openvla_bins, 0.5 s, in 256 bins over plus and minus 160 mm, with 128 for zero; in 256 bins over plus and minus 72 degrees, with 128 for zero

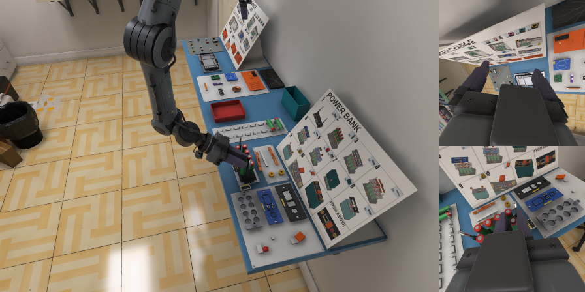R 80 50 919, 87 42 24, -16 72 -68, 23. L 133 -667 1317, 14 40 91, -23 90 -36, 94. Base. Camera 1622, 0 -68 -73

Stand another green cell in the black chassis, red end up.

137 93 108 137 127 137 75 128 128 128 128 128 128 255 128 128 128
